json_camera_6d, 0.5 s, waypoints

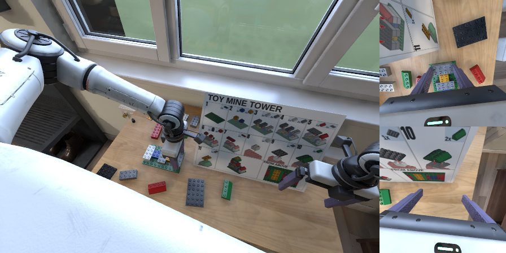R 375 222 492, 0 61 79, 93 30 -23, 128. L -45 128 606, 1 62 79, -26 76 -59, 62. Base. Head 22 52. Camera 591, 0 -61 -79
{"right": {"position": [0.375, 0.222, 0.492], "rotation": [0.375, -0.731, 0.569, 0.927, 0.297, -0.229], "gripper": 0.128}, "left": {"position": [-0.045, 0.128, 0.606], "rotation": [0.966, 0.198, -0.165, -0.258, 0.761, -0.595], "gripper": 0.062}, "base": [0.000, 0.000, 0.000], "head": [0.385, 0.909]}

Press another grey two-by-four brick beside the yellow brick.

{"right": {"position": [0.375, 0.222, 0.492], "rotation": [0.375, -0.731, 0.569, 0.927, 0.297, -0.229], "gripper": 0.128}, "left": {"position": [-0.045, 0.131, 0.610], "rotation": [0.966, 0.196, -0.166, -0.257, 0.762, -0.594], "gripper": 0.051}, "base": [0.000, 0.000, 0.000], "head": [0.384, 0.909]}
